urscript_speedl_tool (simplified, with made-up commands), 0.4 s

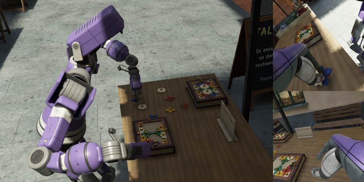R -59 923 1070, -2 70 71, 100 0 2, 15, tips 15 26 124, 15 68 125, 6 44 74, -10 40 66. L -99 1067 1712, 1 100 0, -18 0 98, 1, tips 15 -34 124, 16 -56 126, 7 -44 66, -10 -41 58. Base. Camera 1135, -4 51 86, 100 9 0

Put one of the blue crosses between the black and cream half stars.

right: speedl(in_tool([0.000, 0.000, 0.000, 0.00, 0.00, 0.00]), a=5)
right: rq_move(217)
right: set_thumb([0.000, 0.000, 0.000])
right: set_index([0.000, 0.000, 0.000])
right: set_middle([0.000, 0.000, 0.000])
right: set_ring([0.000, 0.000, 0.000])
left: speedl(in_tool([-0.022, -0.171, -0.062, 0.00, 0.00, 0.03]), a=5)
left: rq_move(253)
left: set_thumb([0.000, 0.000, 0.000])
left: set_index([0.000, 0.000, 0.000])
left: set_middle([0.000, -0.003, -0.003])
left: set_ring([0.000, -0.002, -0.003])
set_base([0.000, 0.000, 0.000])
